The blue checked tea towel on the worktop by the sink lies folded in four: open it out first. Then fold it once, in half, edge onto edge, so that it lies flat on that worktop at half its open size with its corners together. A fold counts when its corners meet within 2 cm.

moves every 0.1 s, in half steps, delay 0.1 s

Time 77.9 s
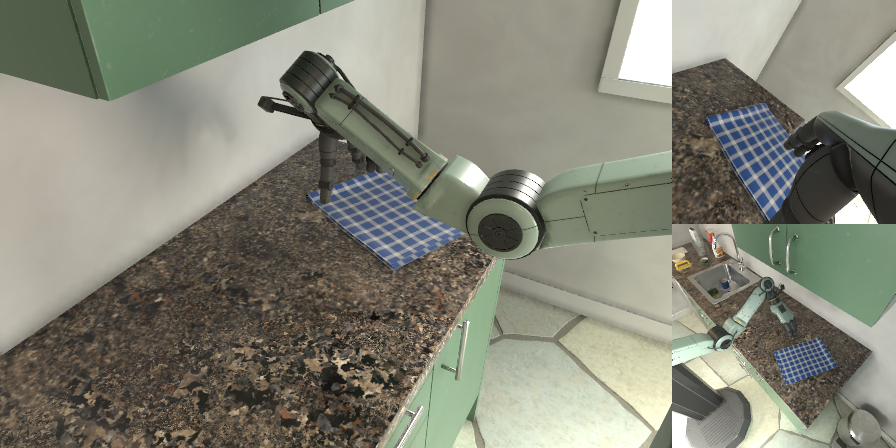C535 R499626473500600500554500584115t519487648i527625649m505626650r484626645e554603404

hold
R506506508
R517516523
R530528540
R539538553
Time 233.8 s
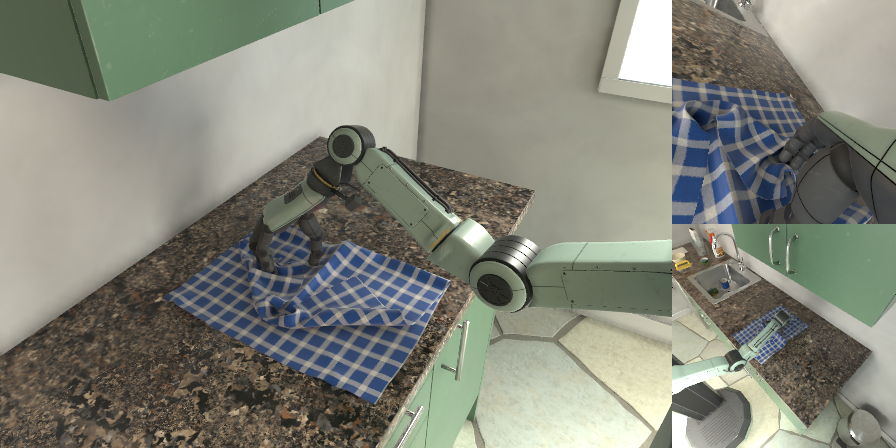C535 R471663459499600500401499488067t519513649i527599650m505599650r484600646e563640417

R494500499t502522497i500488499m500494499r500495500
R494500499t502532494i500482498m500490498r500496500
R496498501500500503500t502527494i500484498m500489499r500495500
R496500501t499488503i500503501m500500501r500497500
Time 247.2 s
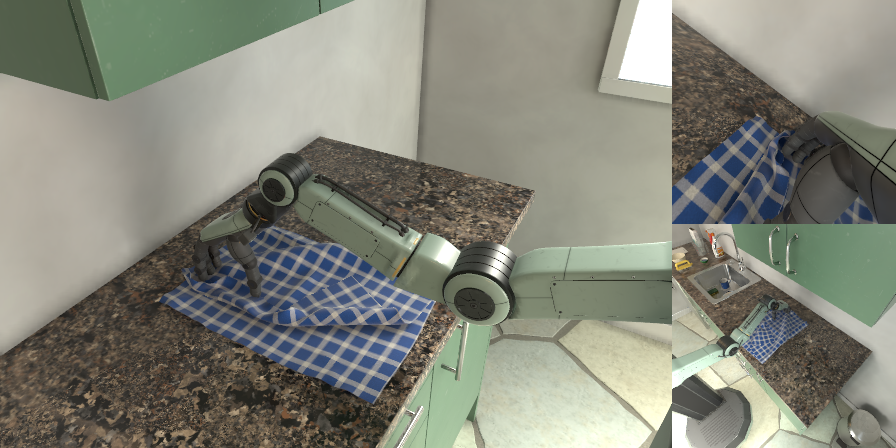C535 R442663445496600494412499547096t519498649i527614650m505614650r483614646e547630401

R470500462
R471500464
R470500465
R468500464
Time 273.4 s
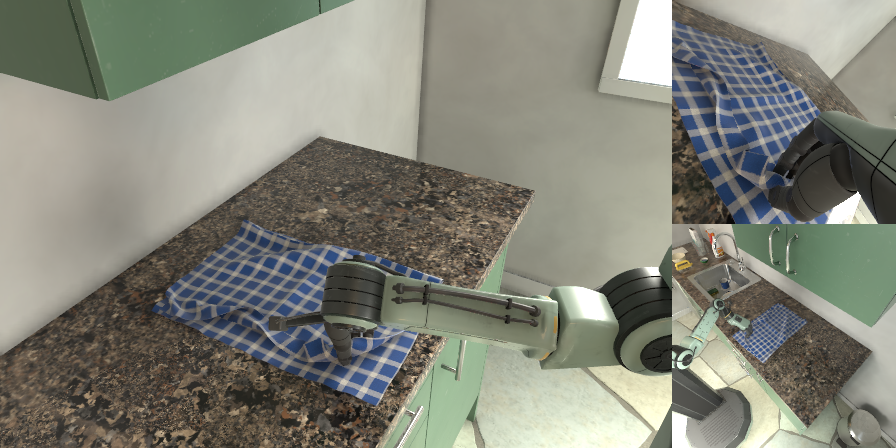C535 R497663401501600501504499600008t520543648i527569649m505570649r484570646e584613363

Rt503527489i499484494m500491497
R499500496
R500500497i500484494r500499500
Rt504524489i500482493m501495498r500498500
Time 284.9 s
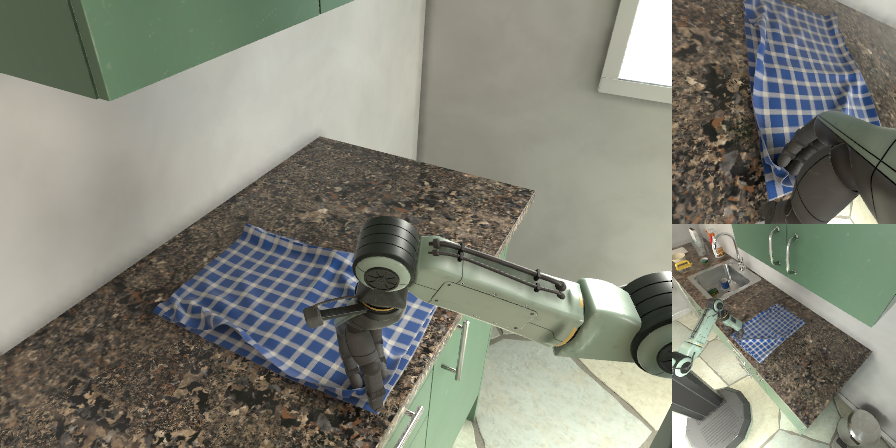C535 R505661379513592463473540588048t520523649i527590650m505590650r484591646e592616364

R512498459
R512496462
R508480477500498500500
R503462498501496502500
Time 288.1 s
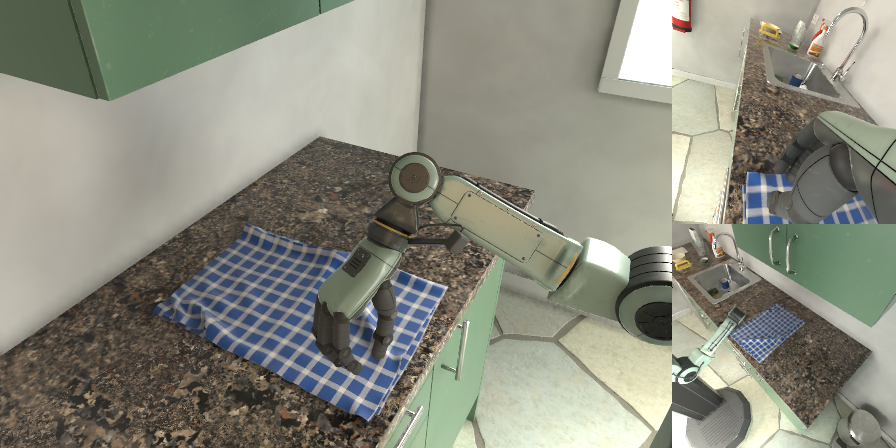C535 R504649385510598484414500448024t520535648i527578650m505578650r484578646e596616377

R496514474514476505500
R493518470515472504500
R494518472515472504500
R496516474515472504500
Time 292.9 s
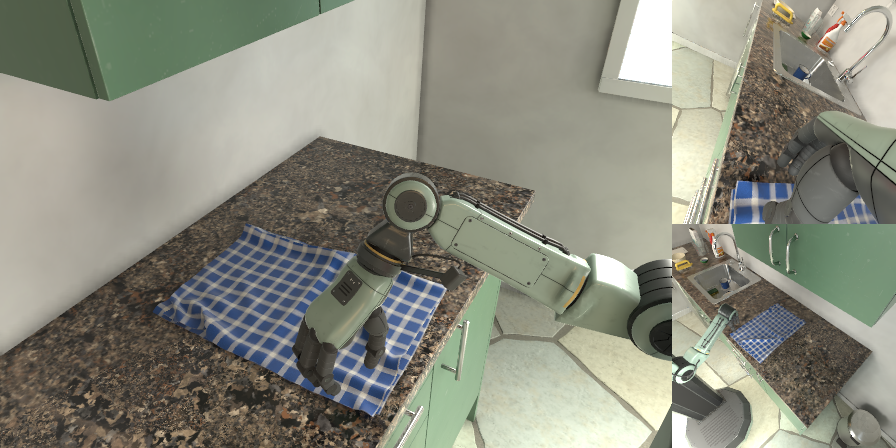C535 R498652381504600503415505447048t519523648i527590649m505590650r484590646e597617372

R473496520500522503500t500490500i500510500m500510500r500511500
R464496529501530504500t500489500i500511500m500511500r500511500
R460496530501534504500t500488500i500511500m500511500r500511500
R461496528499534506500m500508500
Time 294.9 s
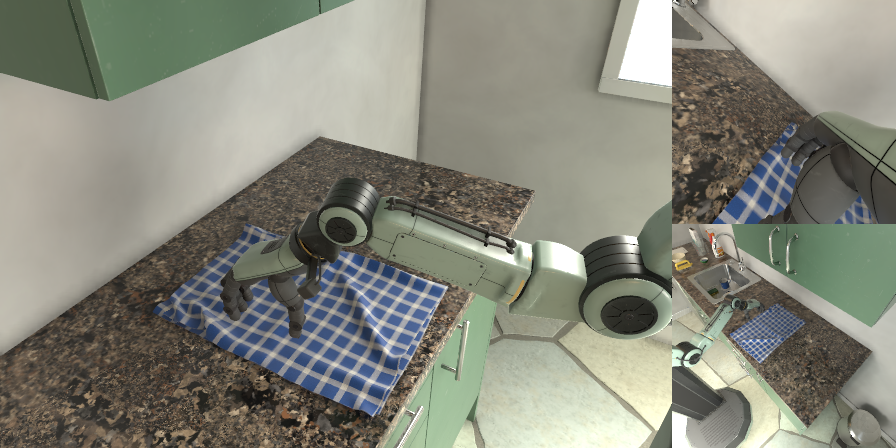C535 R465650406494600503408493539084t519505648i527607650m505607650r484608646e580609373

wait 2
Re497506500
R500498500
Re496514501
Re496518501
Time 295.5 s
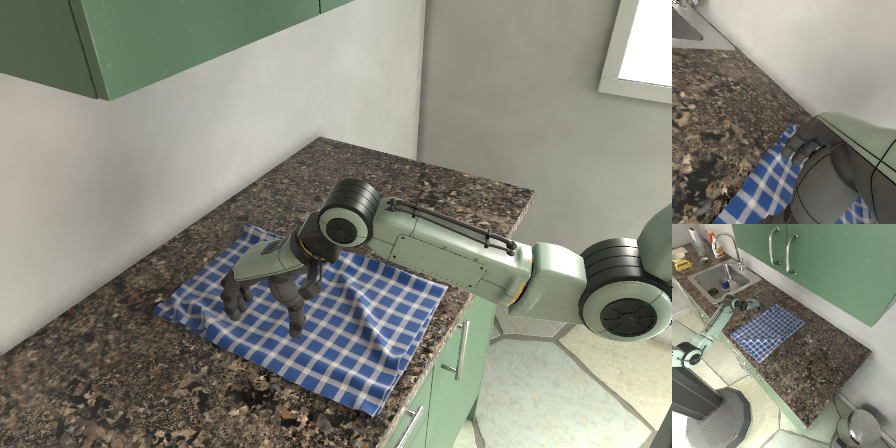C535 R465650406493600503408493539084t519505648i527607650m505607650r484608646e580610373

Re496520501
Re494520502
Re494524502
Re491524501
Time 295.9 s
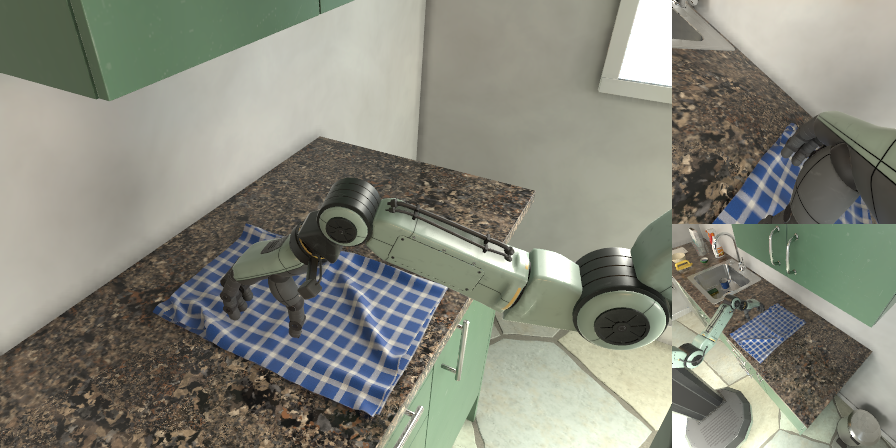C535 R465650406493600503408493539084t519505648i527607650m505607650r484608646e579614374

Re491526501
Re490528503
Re490530503
R500498500e488530504
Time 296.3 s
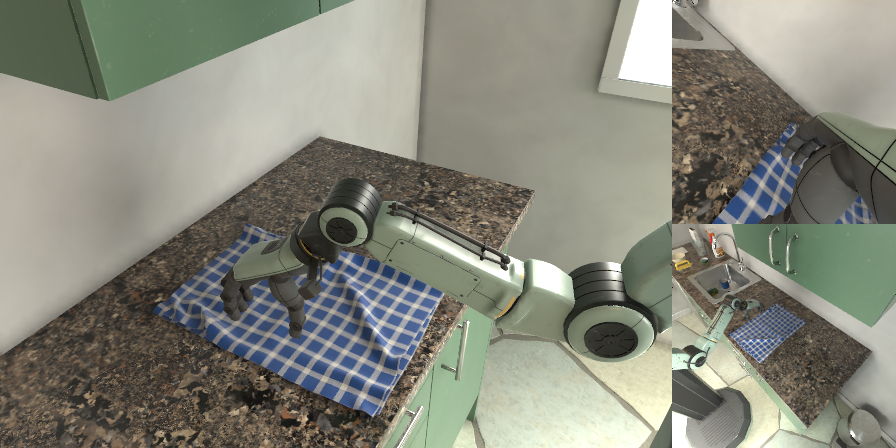C535 R465650406493600503408493539084t519505648i527607650m505607650r484608646e578621374

Re487530502
Re487530502
Re485530503
Re485530503
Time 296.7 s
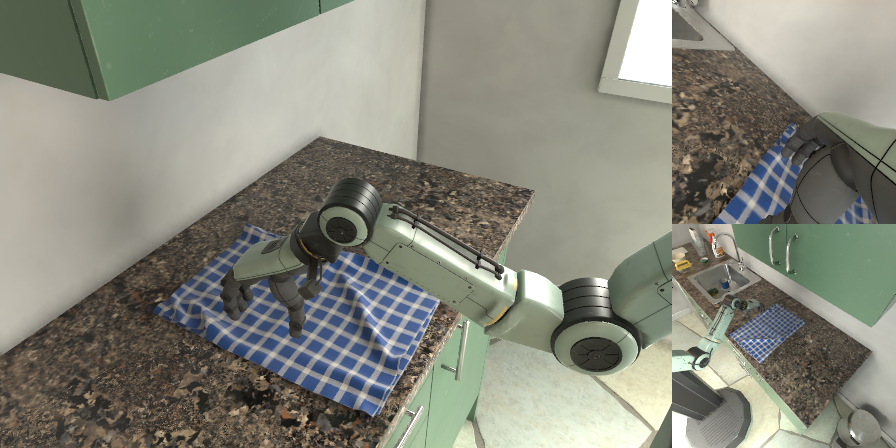C535 R465650406493600503408493539084t519505648i527607650m505607650r484608646e575627375

Re485528503
Re485526503
Re484526505
Re484526505
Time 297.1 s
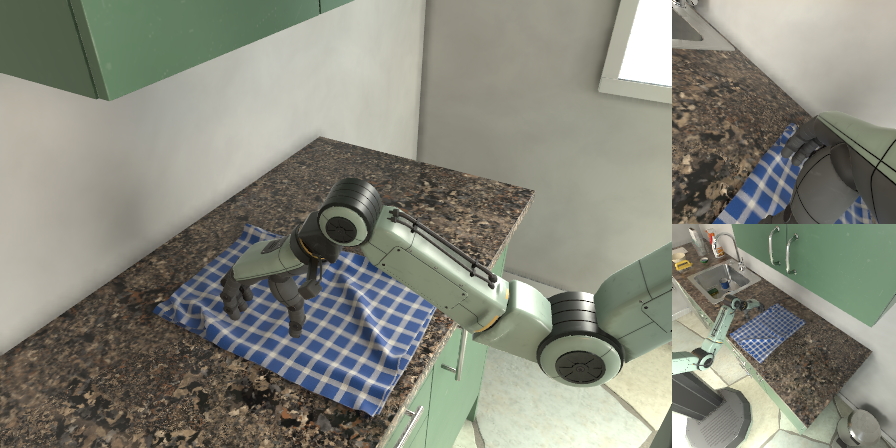C535 R465649406493600503408493539084t519505648i527607650m505607650r484608646e572634376

Re484526505
Re484526505
Re484526505
Re484524505
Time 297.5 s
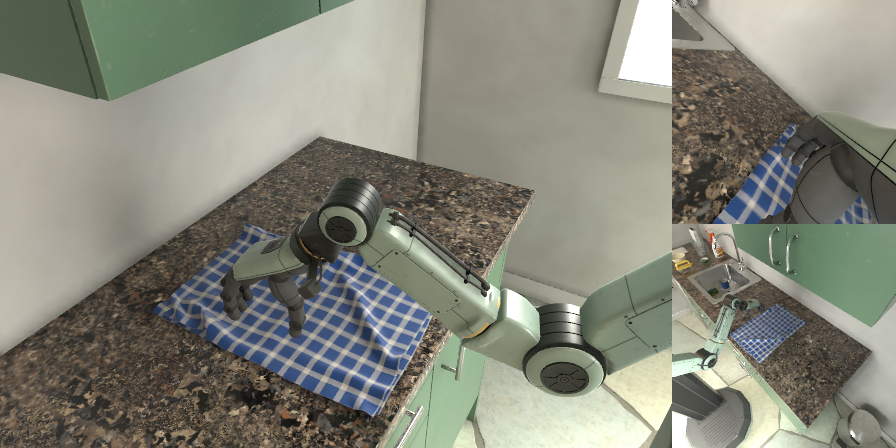C535 R465649406493600503408493539084t519505648i527607650m505607650r484608646e569640377

Re484522505
Re484522505
Re484522505
Re482522506
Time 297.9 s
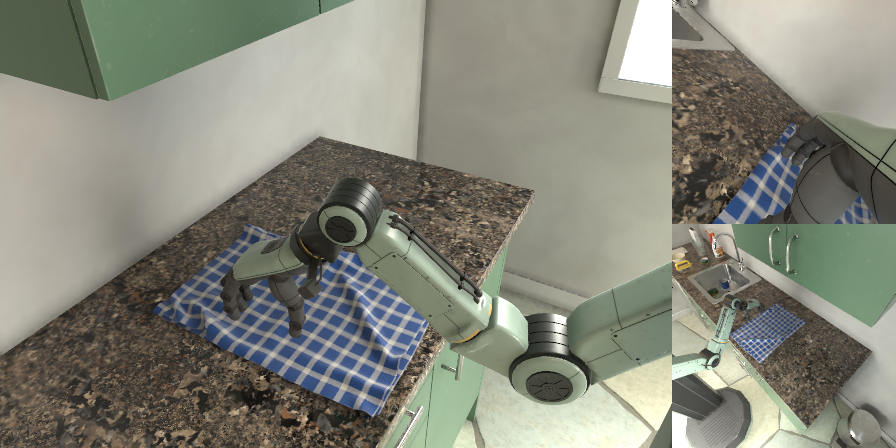C535 R465650406493600503408493539084t519505648i527607650m505607650r484608646e566645378

Re481522504
Re481522504
R500500500e484518505
Re488512504
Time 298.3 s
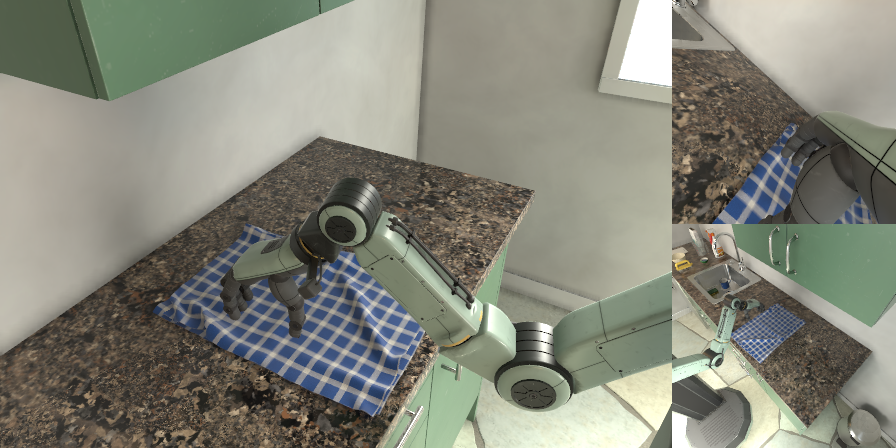C535 R465649406493600503408493539084t519505648i527607650m505607650r484608646e562650379

Re491510501
R502502499e493510500
Re494508502
hold
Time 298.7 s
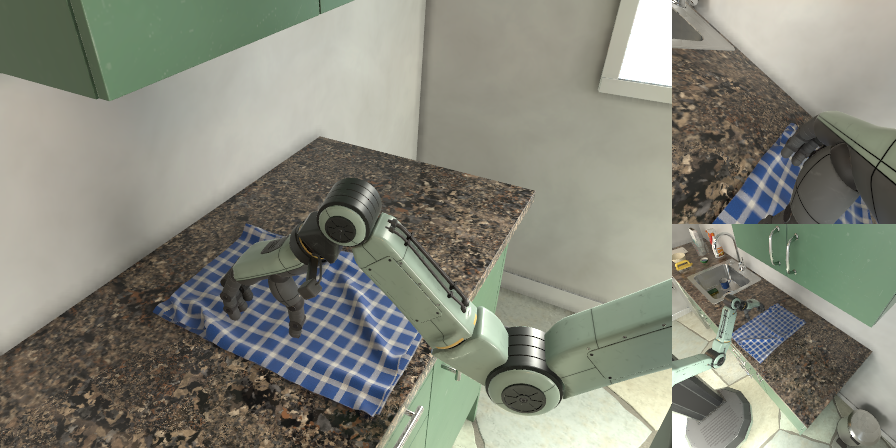C535 R465650406493600503408493539084t519505648i527607650m505607650r484608646e559653379

Re496502501
hold
hold
hold
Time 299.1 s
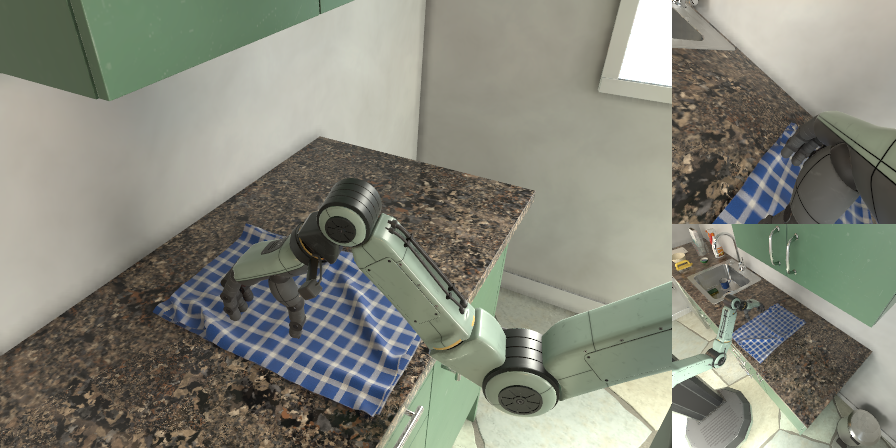C535 R465650406494600503408493539084t519505648i527607650m505607650r484608646e559654379

hold
R495510504498506497500t500498500i500502500m500502500r500502500
R490522507495512494500t500495500i500506500m500506500r500506500
R487532509492518489500t500491500i500509500m500509500r500509499
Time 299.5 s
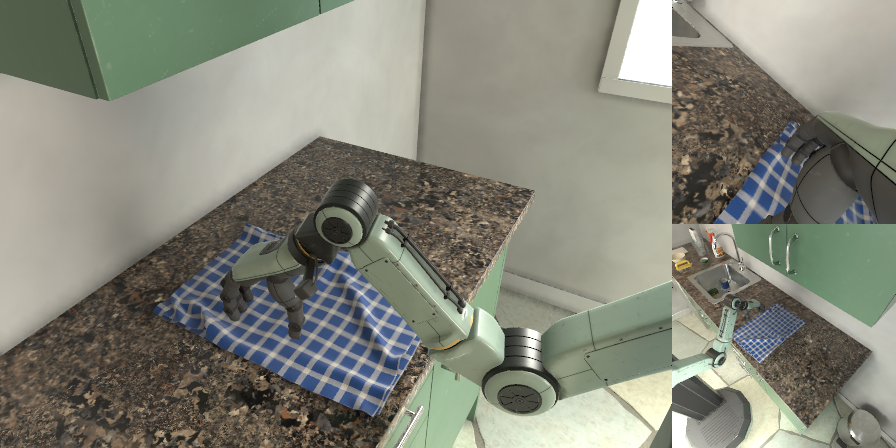C535 R465651406495600502409495542086t519504648i527608650m505608650r484609646e558653380

R485540511491520487500t500490500i500510500m500510500r500510499
R489538508494514492500t500490500i500510500m500511500r500510500
R495532504t500491499i500508500m500510500r500510500
R498524501i500505500r500506500
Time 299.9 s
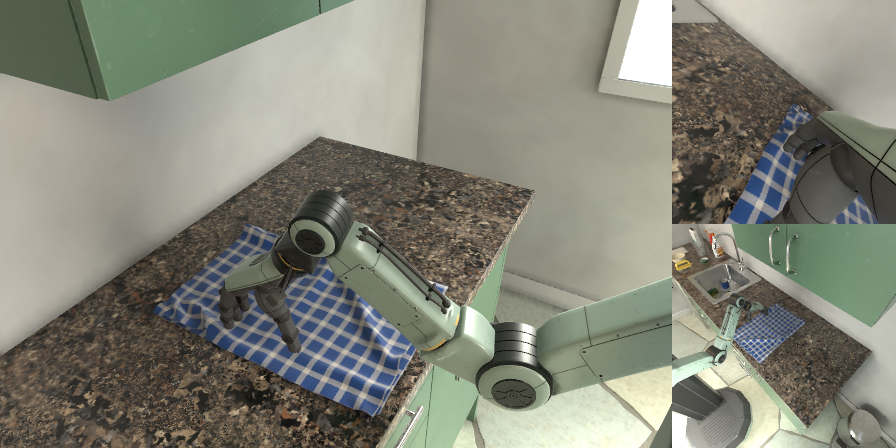C535 R462659408503600497415504552112t519491648i527622650m505621650r484622645e556651380

R500518500
Ri500501500
hold
hold
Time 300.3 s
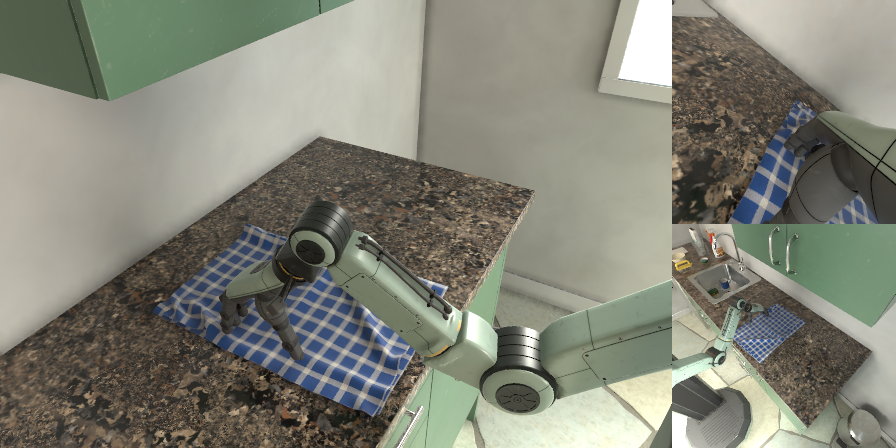C535 R462662408502600497415504552115t519487648i527626649m505626650r484626645e557652379

hold
hold
R492500503500498500500
R484500509
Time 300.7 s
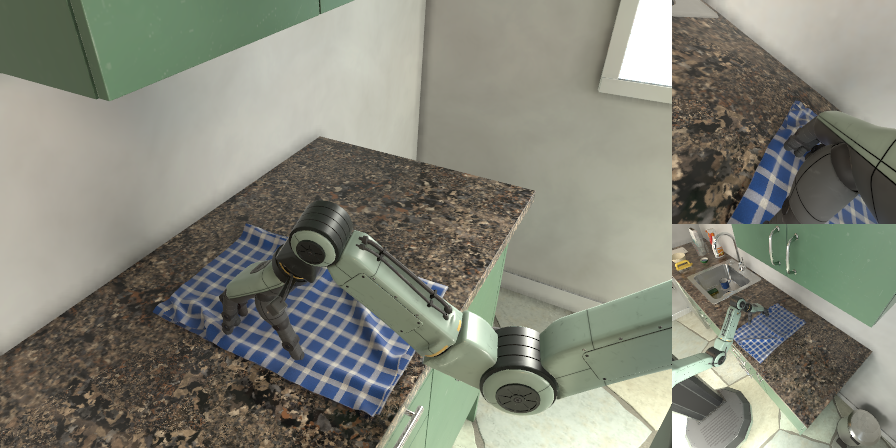C535 R462662408502600497415504552115t519487648i527624650m505626650r484626645e557653379

R475500516498496501500
R467500519498494501500
R465500520501494502500
R464500519501494502500
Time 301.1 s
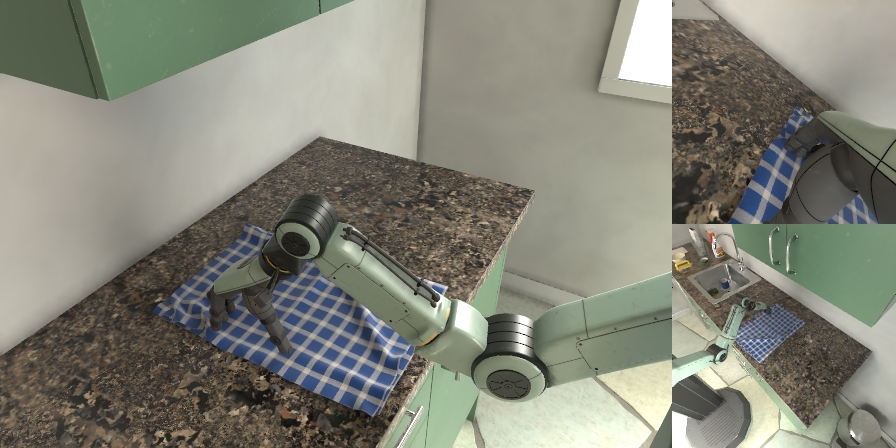C535 R456662412503600496413504549115t519487648i527624650m505626650r484626645e555648382

R464500519501494502500
R464500519501496502500
R463500517500496503500
R463500517500496503500
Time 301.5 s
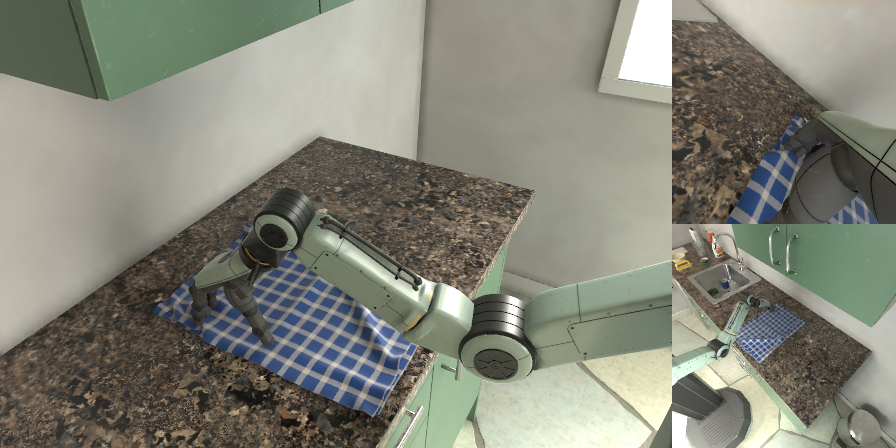C535 R448663416503600497411504545115t519487648i527624650m505626650r484626645e550641384

R463500517501496502500
R462500516
R462498516502498503500
R462498516501496504500
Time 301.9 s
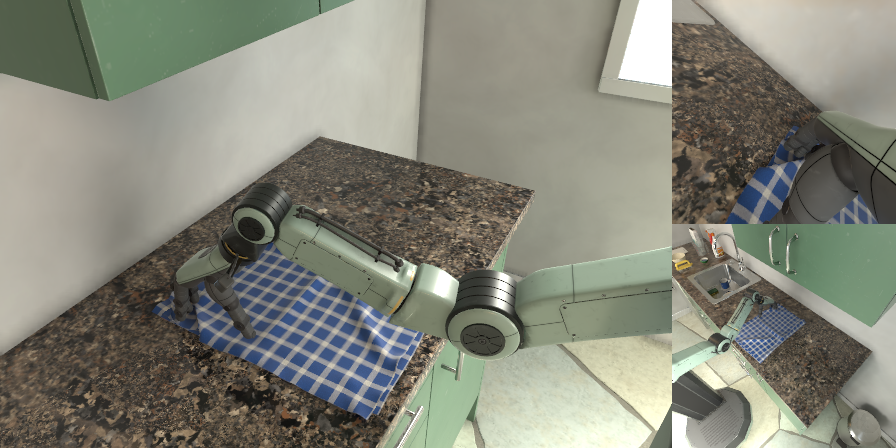C535 R439663420503600497410504543115t519487648i527624650m505626650r484626645e546632387

R461498514
R461500514501498502500
R467500512501498502500
R470498510
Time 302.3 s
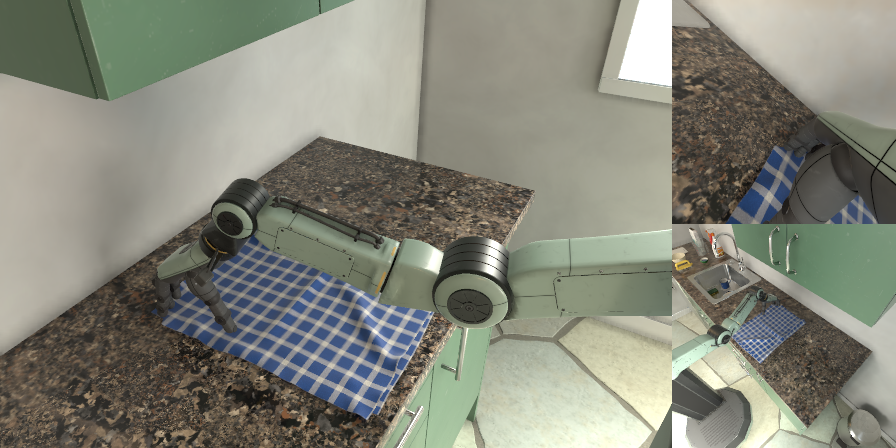C535 R431663423502600497409503540115t519487648i527624650m505626650r484626645e541619389

R477492509
R492468506
R505450504502504503500
R520456500502512503500
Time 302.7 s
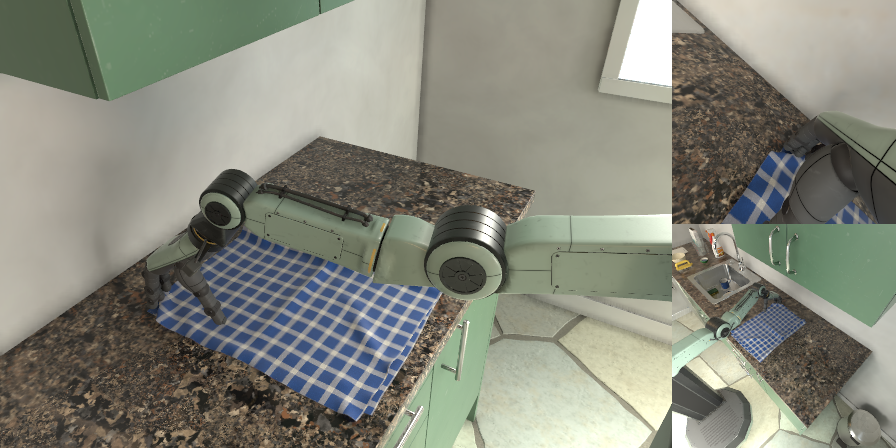C535 R428658425501600497409502541115t519487648i527624650m505626650r484626645e537608391

R530470498503518500500
R535476497502520499500
R535476497502522499500
R536476498502520499500
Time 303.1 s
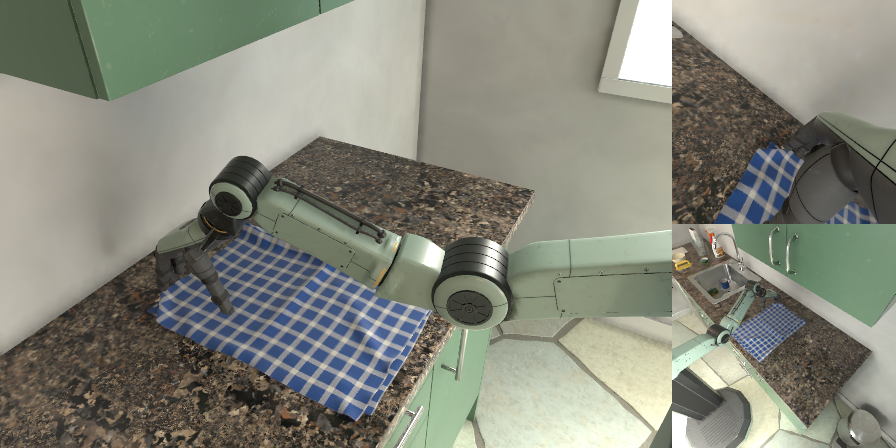C535 R434651424500600499415500553115t519487648i527624650m505626650r484626645e540619388

R530480498502516499500
R520486497500512497500
R510494497
hold
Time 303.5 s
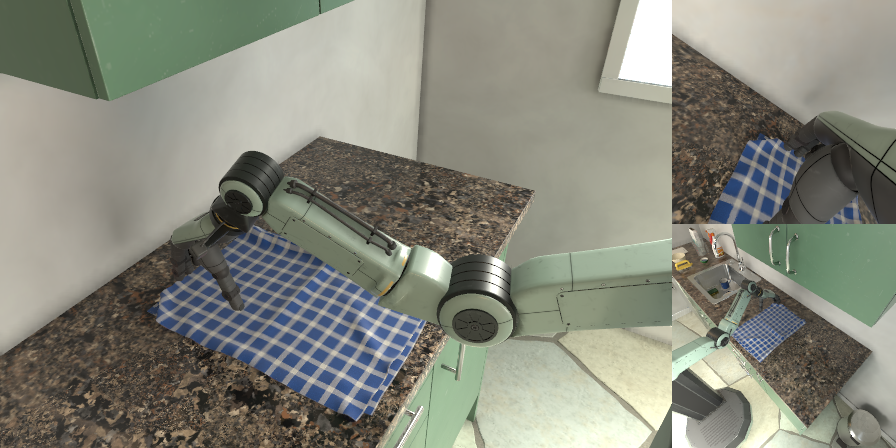C535 R440647424500600500421500562115t519487648i527624650m505626650r484626645e542625386

R500500500500500500500
hold
R503500498t500501501i500498501m500498500r500498500
R513502488499494498500t500505501i500495500m500494500r500495500
R524502475499486498500t500508501i500492500m500491500r500491500
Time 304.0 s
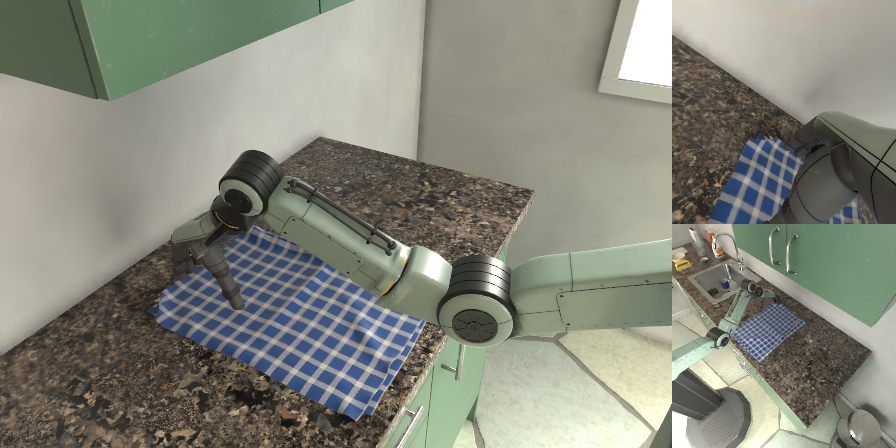C535 R440647424500600500422500562115t519487647i527623650m505626650r484626645e542625386

R538502460500476500500t500511501i500491500m500490500r500490500
R549502449499470498500t500510501i500490500m500489500r500489500
R554504445499468498500i500490500m500489500r500489500
R554504445499468498500t500505499i500489500m500489500r500489500
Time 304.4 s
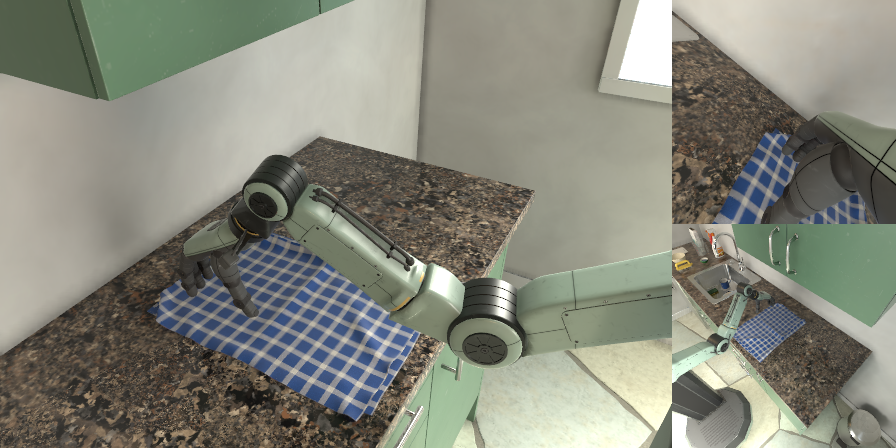C535 R448648416500600500412500548096t519498650i527612650m505614650r484614645e546635384

R556506444498468497500t500502498i500489500m500489500r500489500
R558506443496468495500t500505499i500489500m500489500r500489500
R560508444499468496500t500508500i500489500m500489500r500489500
R562510442499468496500t500510500i500489500m500489500r500489500
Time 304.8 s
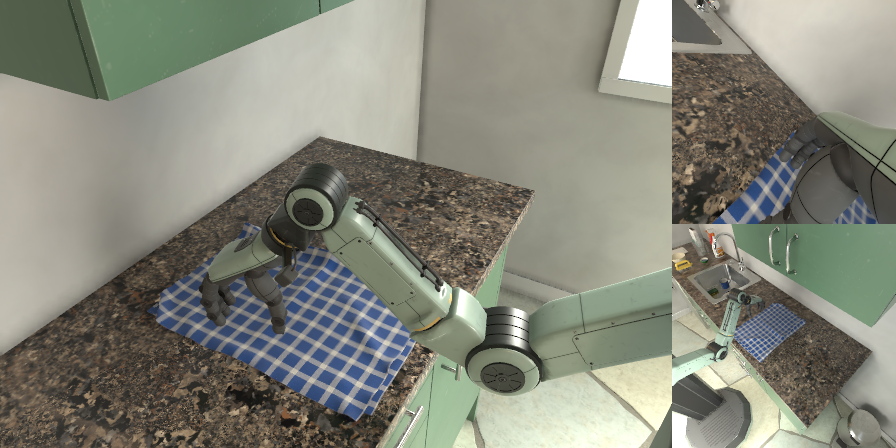C535 R460649403501600500403501526076t519504649i527598650m505600650r484600645e553646382

R564510441498468497500t500511500i500489500m500489500r500489500
R562510442498470497500t500510500i500494500m500495500r500495500
R555510450499474496500t500511500i500496500m500495500r500495500
R545508460499478496500t500511500m500496500
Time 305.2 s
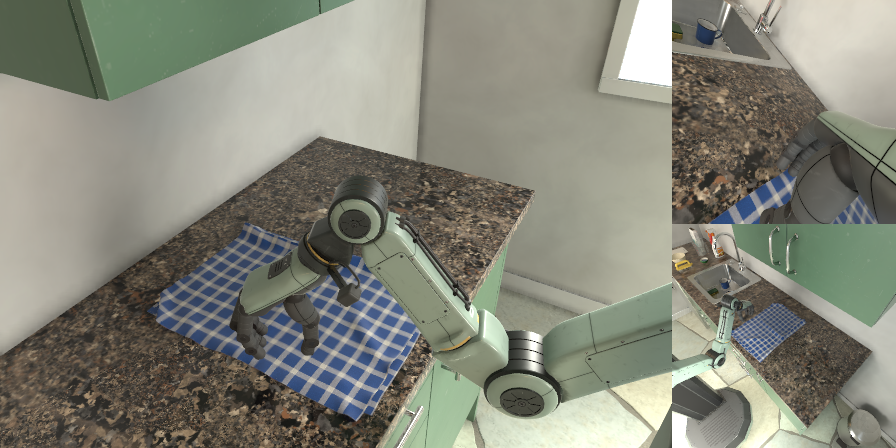C535 R474651390501600501400501502051t519516649i527585650m505587650r484587645e560655379

R532506469498482497500t500502500i500497500m500498500
R520504480498488497500t501511498i500493498m500495499
R511502492t500502500i500501500m500499500
Rt500503500i500501500
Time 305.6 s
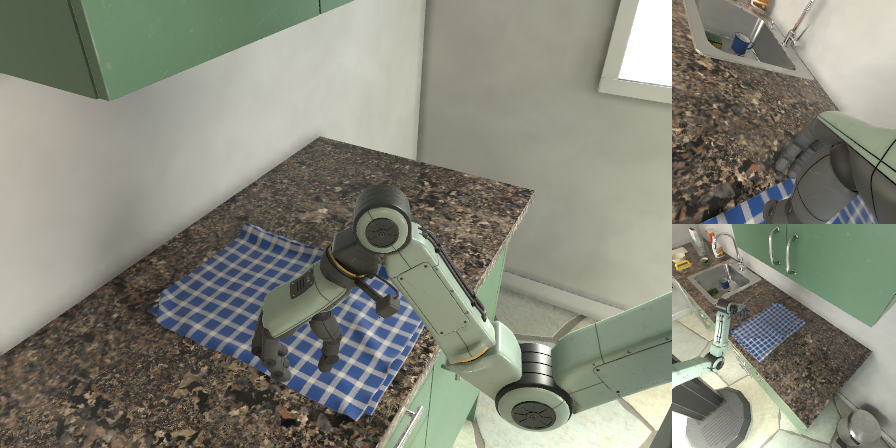C535 R481652383503600501401503489039t519525649i527581650m505584650r484585645e563659377

Rt500499501i500504501
Rm500501500
hold
hold
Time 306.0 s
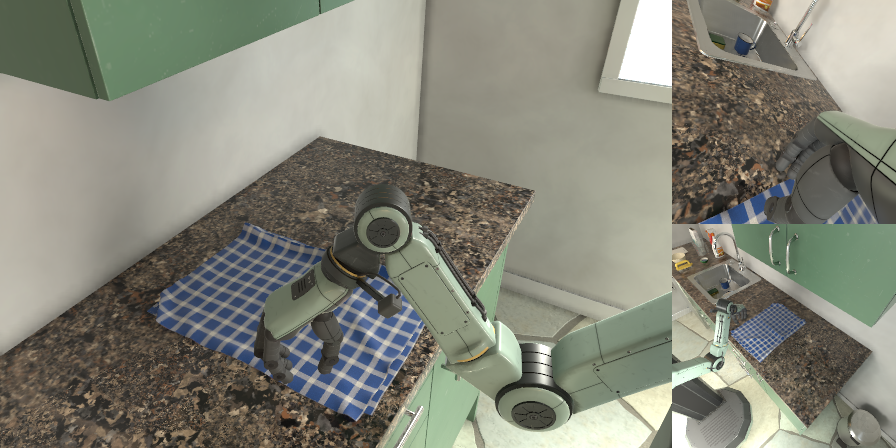C535 R482652383504600500401504488036t520528649i527583650m505583650r484585645e563659377

hold
Re506496498
Re510492497
R502502499e515490497
Re515490497
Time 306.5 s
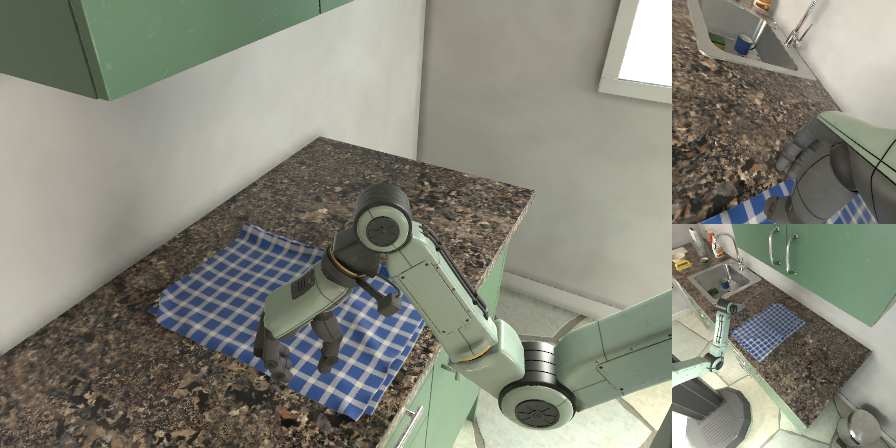C535 R482652383504600500401504488036t520528649i527583650m505584650r484585645e564658377

Re516486495
Re516484495
Re519482496
Re521480495
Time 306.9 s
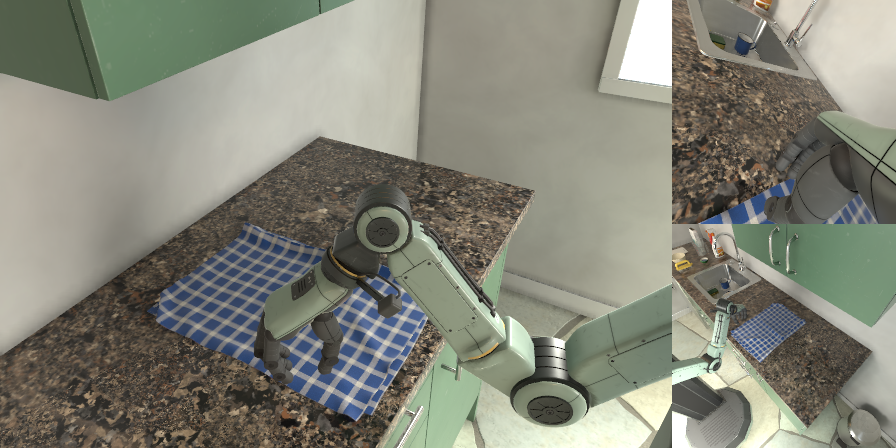C535 R482652383504600500401504488036t520528649i527583650m505584650r484585645e567655376

R500500500e521478495
Re521478495
Re521476495
Re521476495
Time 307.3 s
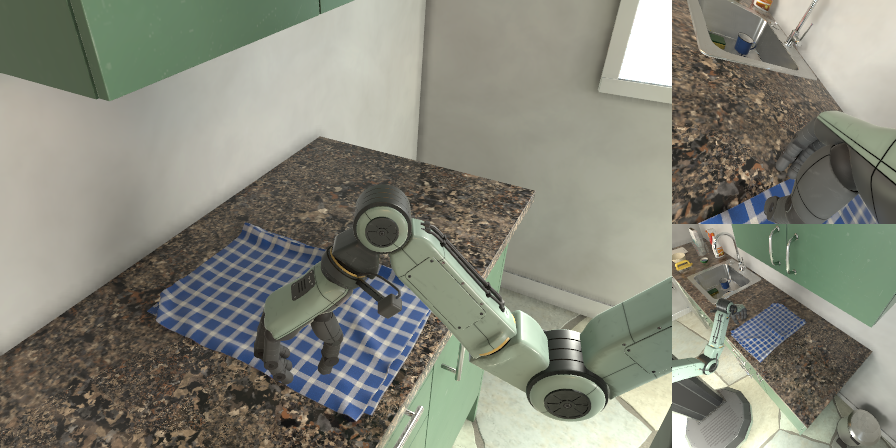C535 R482652383504600500401504488036t520528649i527583650m505584650r484585645e572650375

Re521476495
Re521474495
Re521472495
R500500500e519472496
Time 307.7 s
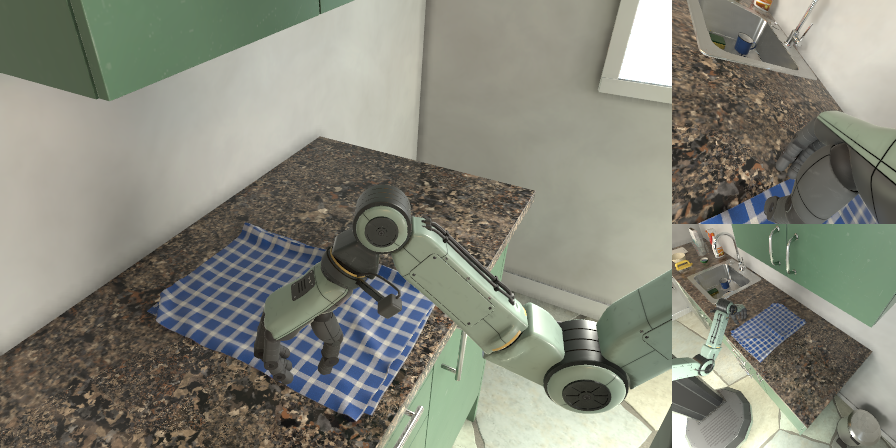C535 R482652383504600500401504488036t520528649i527583650m505584650r484585645e576644374

Re519472496
Re519472496
Re519472496
Re516470495
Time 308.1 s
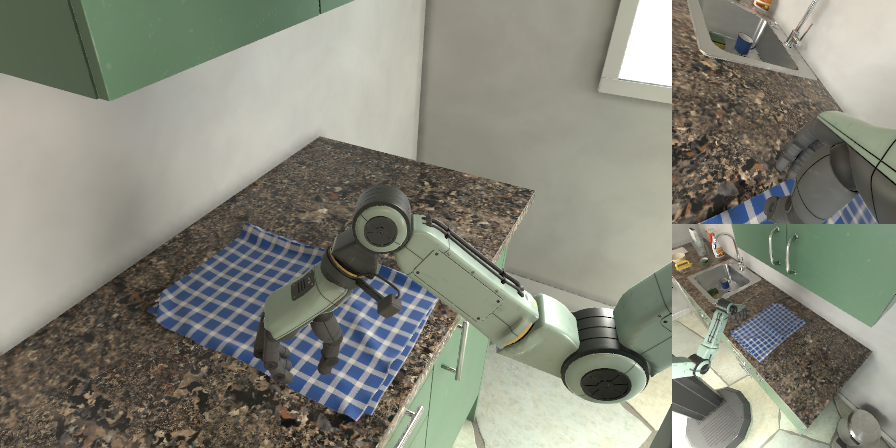C535 R482653383504600500401504488036t520528649i527583650m505584650r484585645e580638372

R500498500e515474497
Re512480496
Re509484499
Re506486498
